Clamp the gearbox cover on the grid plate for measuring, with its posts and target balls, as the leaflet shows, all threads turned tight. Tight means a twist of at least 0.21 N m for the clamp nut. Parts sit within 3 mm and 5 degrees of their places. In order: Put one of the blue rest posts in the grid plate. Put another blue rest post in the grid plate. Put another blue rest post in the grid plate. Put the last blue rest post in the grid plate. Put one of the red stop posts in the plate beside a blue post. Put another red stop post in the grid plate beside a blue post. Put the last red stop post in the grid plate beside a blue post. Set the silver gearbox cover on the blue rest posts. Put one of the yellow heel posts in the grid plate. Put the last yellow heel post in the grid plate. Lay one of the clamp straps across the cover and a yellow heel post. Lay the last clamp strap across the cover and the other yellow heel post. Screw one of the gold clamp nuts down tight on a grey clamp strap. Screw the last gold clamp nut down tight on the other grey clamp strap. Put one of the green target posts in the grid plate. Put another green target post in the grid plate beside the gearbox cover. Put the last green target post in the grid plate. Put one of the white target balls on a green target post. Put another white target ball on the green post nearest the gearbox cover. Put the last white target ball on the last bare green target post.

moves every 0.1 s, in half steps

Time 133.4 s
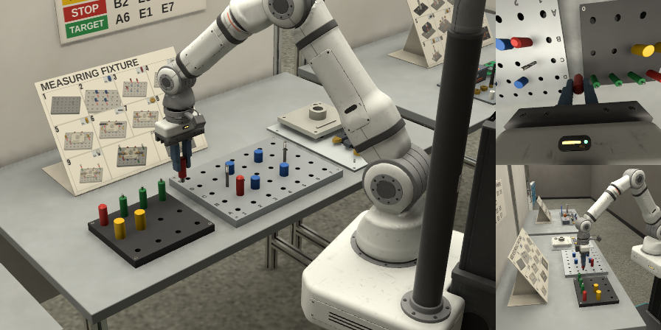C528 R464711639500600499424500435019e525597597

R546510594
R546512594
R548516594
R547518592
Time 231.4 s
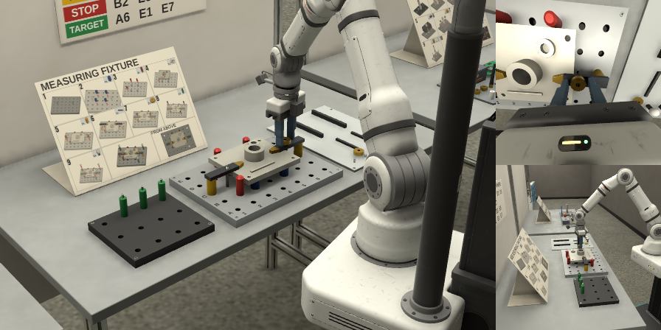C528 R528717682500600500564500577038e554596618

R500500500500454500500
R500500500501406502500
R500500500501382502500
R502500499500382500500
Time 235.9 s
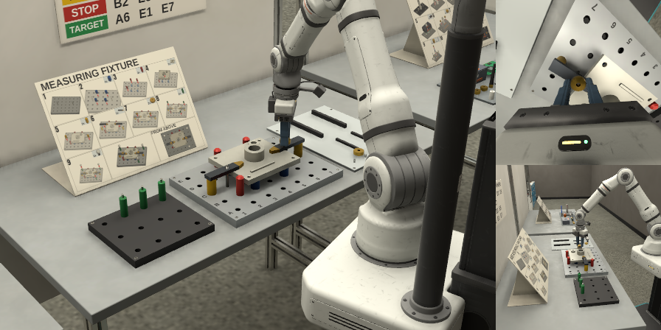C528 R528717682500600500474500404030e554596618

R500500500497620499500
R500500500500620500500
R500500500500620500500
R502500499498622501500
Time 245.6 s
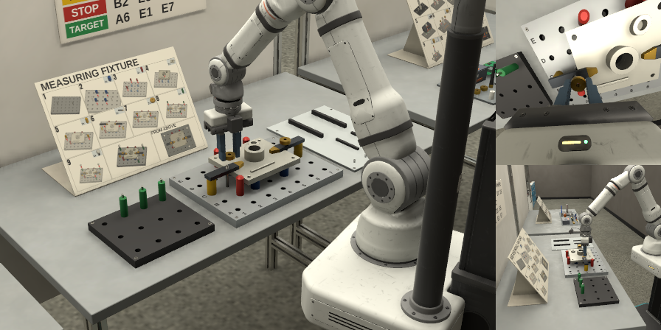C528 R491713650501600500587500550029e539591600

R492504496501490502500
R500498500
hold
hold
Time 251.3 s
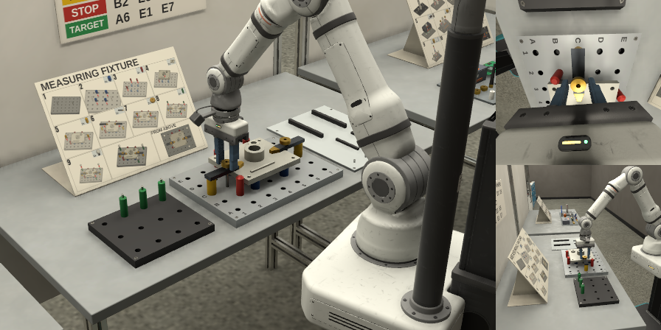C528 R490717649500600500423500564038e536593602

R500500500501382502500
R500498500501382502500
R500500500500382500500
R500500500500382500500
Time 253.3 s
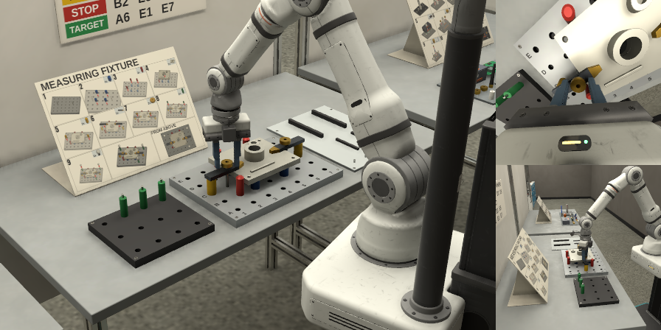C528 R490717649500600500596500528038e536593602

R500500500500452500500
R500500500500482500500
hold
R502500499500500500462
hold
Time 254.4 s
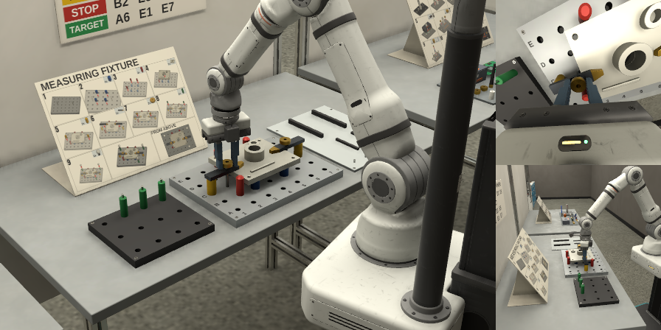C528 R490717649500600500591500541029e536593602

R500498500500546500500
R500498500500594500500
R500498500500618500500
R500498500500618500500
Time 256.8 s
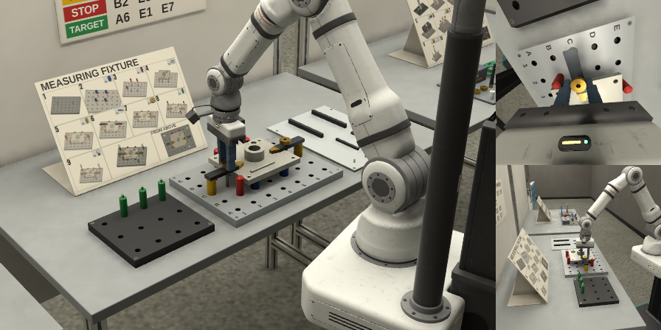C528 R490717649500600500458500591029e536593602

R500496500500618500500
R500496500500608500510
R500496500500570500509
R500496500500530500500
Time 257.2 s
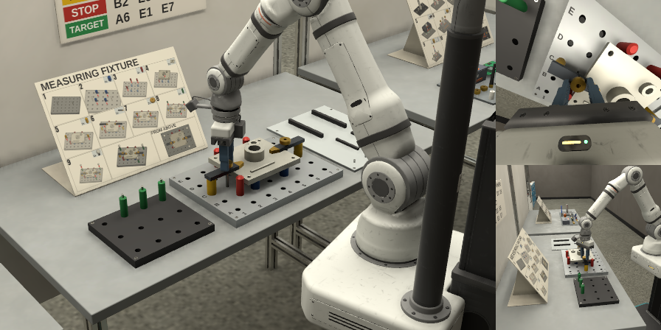C528 R490717649500600500527500596038e537593602

hold
hold
hold
R502500499500452500500
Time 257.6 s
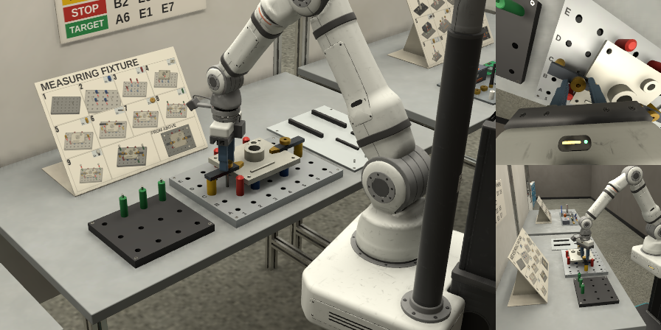C528 R490717649500600500530500595038e536593602

R500500500500406500500
R500500500501384502500
R500500500501382502500
R502500499500382500500
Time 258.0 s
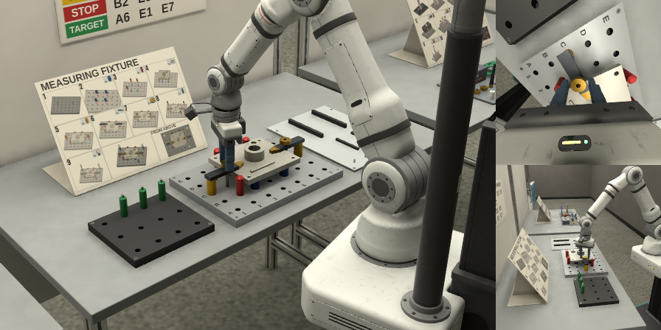C528 R490717649500600500459500591038e537593602

R500500500500382500500
R500500500498382501500
R500500500498382501500
R500498500500380500500
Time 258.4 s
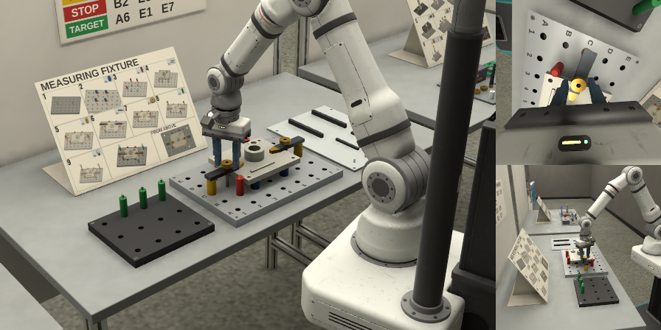C528 R490717649500600500405500531038e536593602

R500498500500380500500
R500500500500382500500
R500500500501382502500
R500500500501382502500
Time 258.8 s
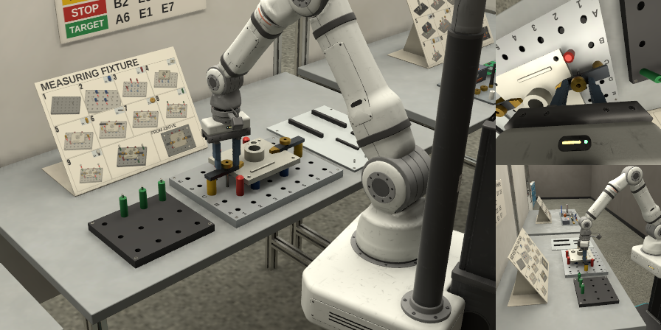C528 R490717649500600500414500449038e536593602

R502498499500382500500
R502500499500382500500
R500500500500380500500
R500500500500382500500
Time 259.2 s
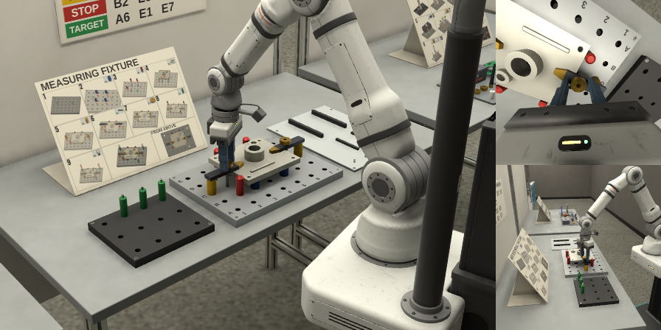C528 R490717649500600500480500402038e537593602

R500500500500382500500
R500500500500382500500
R500500500500382500500
R500498500500382500500
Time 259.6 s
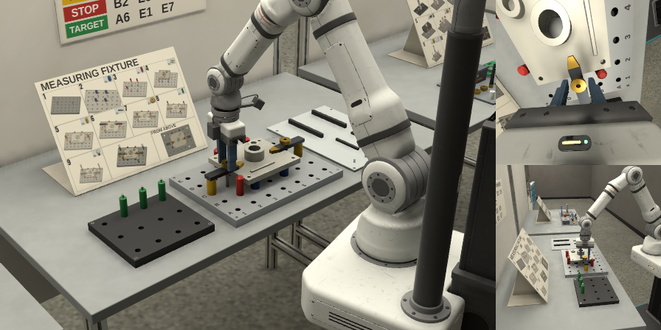C528 R490717649500600500559500419038e536593602

R500498500498380501500
R500500500498380501500
R500500500501382502500
R500500500501384502500
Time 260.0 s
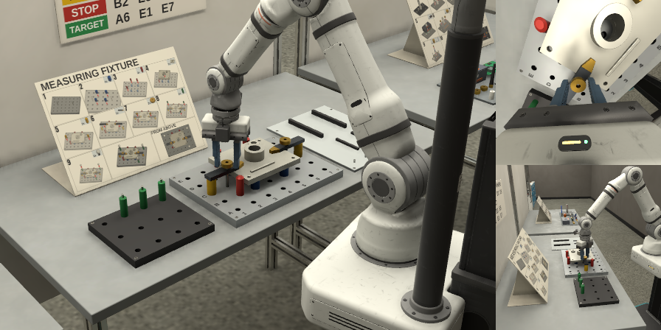C528 R490717649500600500599500490038e536593602

R500498500501392502500
R500500500500428500500
hold
hold
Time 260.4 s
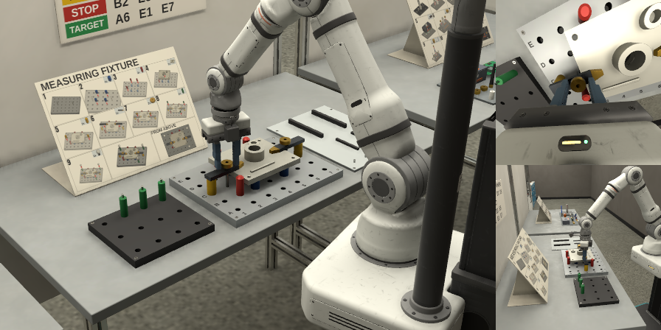C528 R490717649500600500591500541038e536593602

R502500499500500500462
hold
hold
R500498500
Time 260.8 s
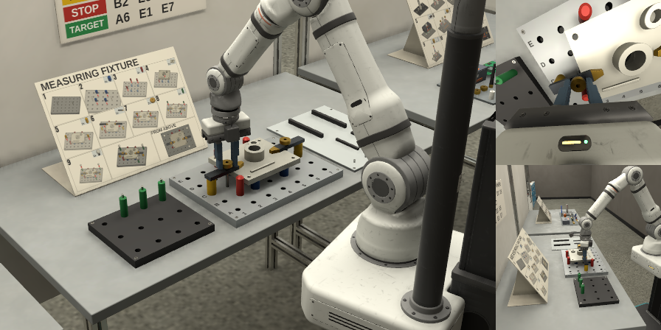C528 R490717649500600500591500541029e536593602

hold
hold
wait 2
R500498500500546500500
R500498500500594500500
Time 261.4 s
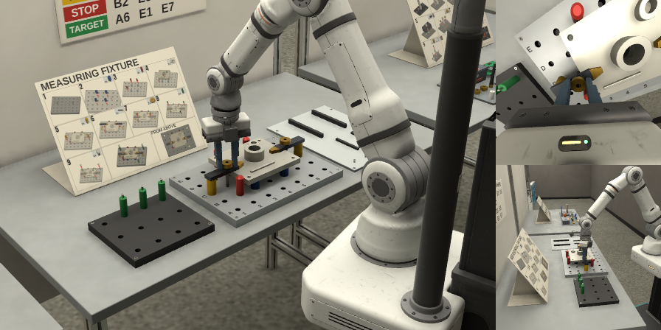C528 R490717649500600500598500522028e536593602

R500498500500618500500
R500498500500618500500
R500498500500618500500
R502498499499618498500
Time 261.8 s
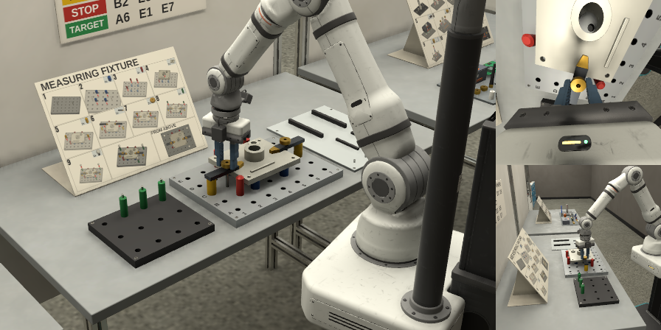C528 R490717649500600500582500442028e537593602

R502498499499618498500
R502498499499618498500
R502498499499620498500
R502498499499620498500
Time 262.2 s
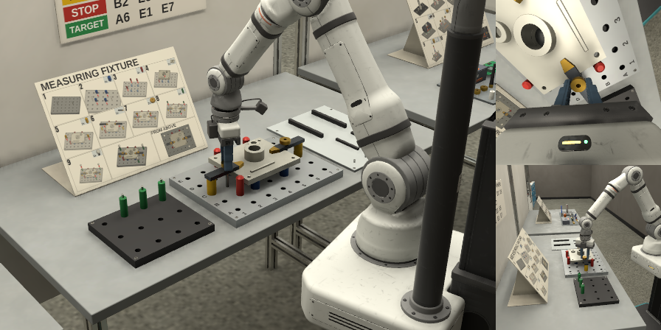C528 R490717649500600500511500401028e537593602

R502498499499618498500
R502498499499618498500
R502498499499618498500
R502498499499618498500
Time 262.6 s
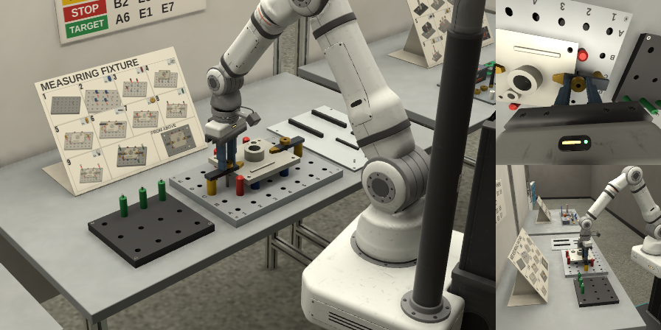C528 R490717649500600500442500418028e536593602

R502498499499620498500
R502498499500620500500
R502498499500618500500
R502498499500618500500
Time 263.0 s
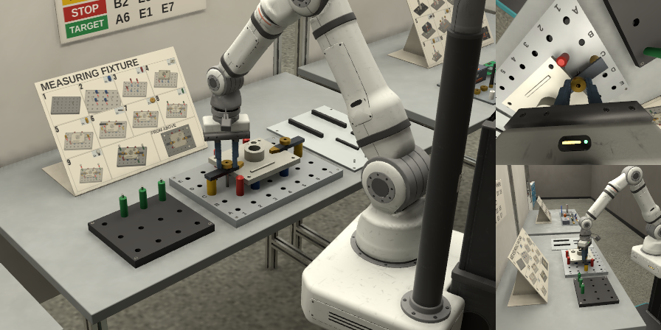C528 R490717649500600500401500488028e536593602

R502498499500618500500
R502498499499620498500
R500498500499620498500
R500498500499618498500
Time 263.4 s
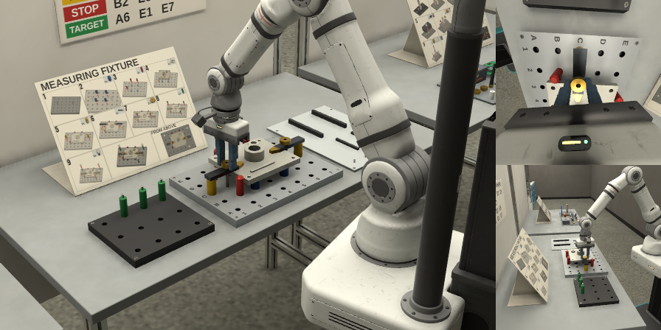C528 R490717649500600500432500574028e536593602

R500498500499618498500
R500498500499618498500
R500498500499618498500
R500496500500610500510
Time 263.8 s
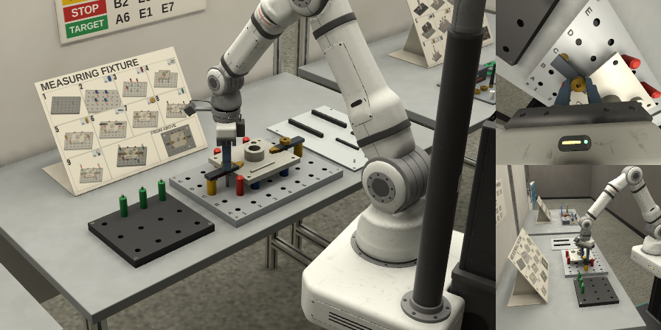C528 R490717649500600500498500600028e536593602

R500496500500572500500
hold
hold
R502500499
hold
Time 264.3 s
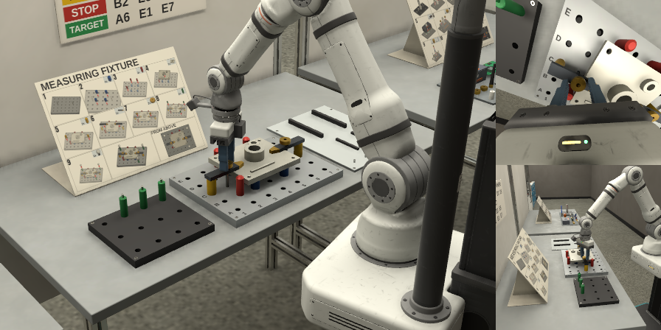C528 R490717649500600500529500596038e537593602

hold
hold
R500500500500454500500
R500500500500408500500
R500500500500384500500
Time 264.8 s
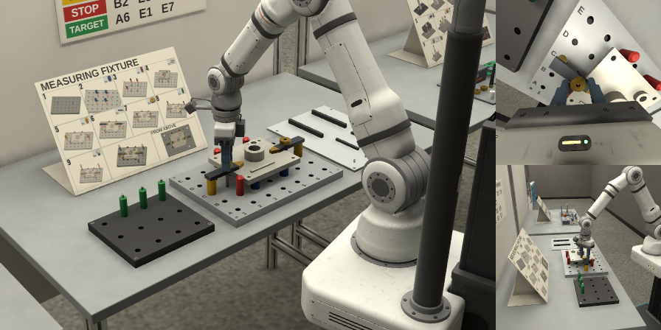C528 R490717649500600500499500600038e537593602

R500500500500382500500
R500500500500380500500
R500498500500380500500
R500498500498382501500
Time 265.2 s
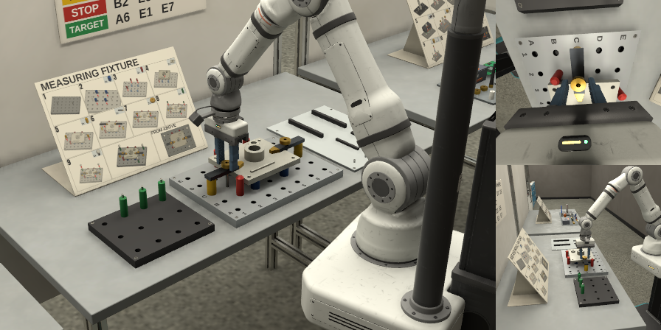C528 R490717649500600500425500566038e536593602

R500498500498382501500
R500500500501382502500
R500500500501382502500
R501500497500382500500
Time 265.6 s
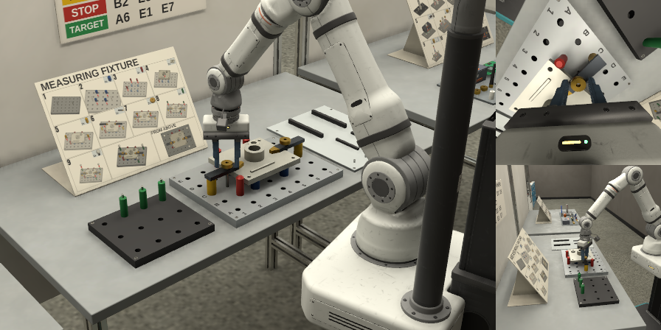C528 R490717649500600500401500489038e537593602

R502500499500382500500
R500500500500382500500
R500498500500382500500
R500500500500380500500
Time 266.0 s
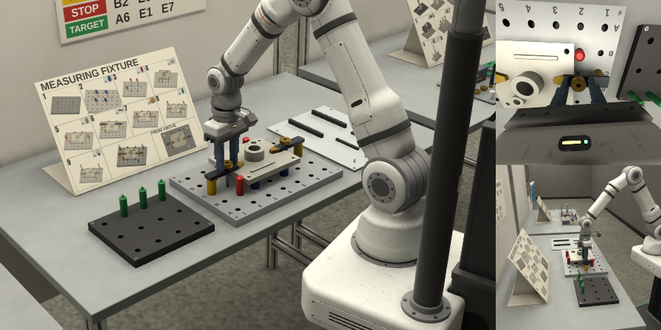C528 R490717649500600500441500419038e536593602

R500500500500380500500
R500500500500382500500
R500500500500382500500
R500500500498382501500
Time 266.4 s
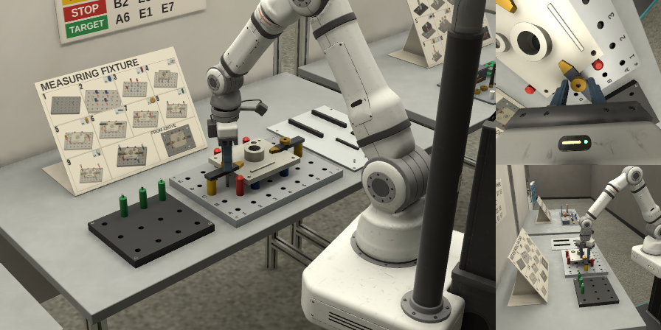C528 R490717649500600500521500402038e536593602

R500500500498382501500
R500498500501382502500
R500498500501382502500
R500498500501382502500
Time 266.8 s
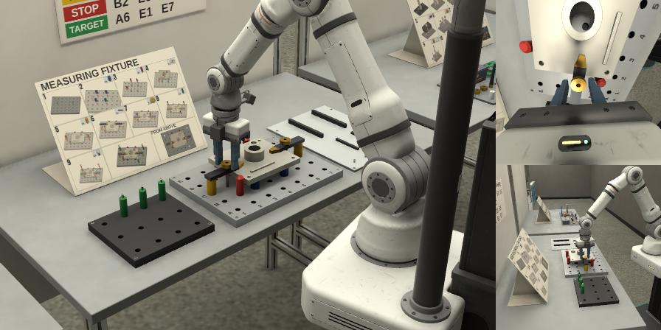C528 R490717649500600500587500450038e537593602

R500500500500382500500
R500500500500382500500
R502500499500390500500
R500500500501428502500
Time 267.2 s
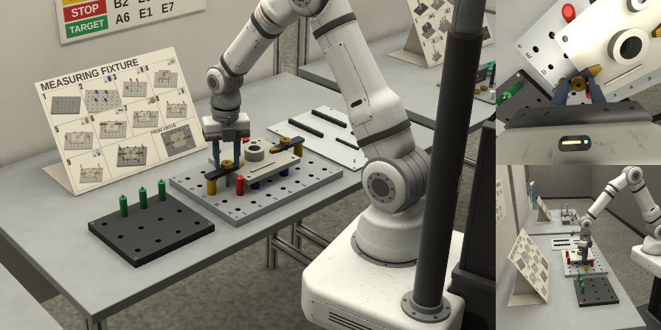C528 R490717649500600500596500529038e536593602

hold
R500500500500496500500
R502500499500500500462
hold
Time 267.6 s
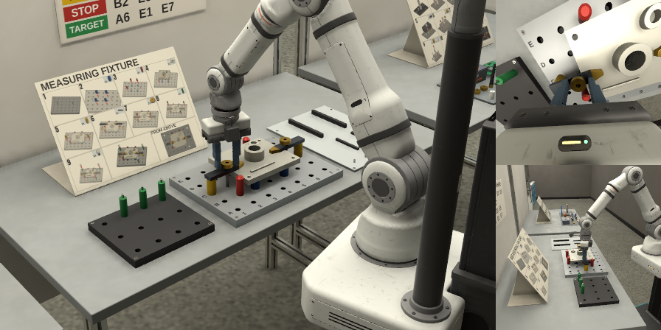C528 R490717649500600500591500541038e536593602

hold
hold
hold
hold
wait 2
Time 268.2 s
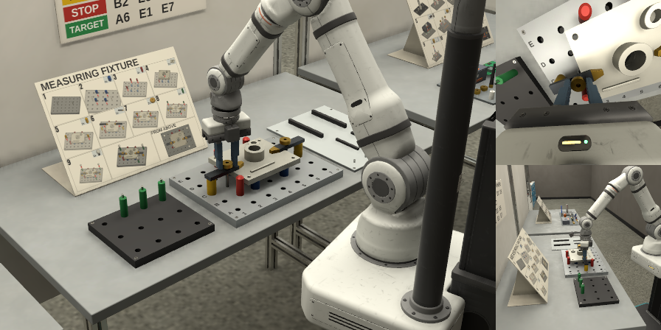C528 R490717649500600500591500541029e537593602

R500498500499546498500
R500498500499594498500
R500498500499618498500
R500498500500618500500
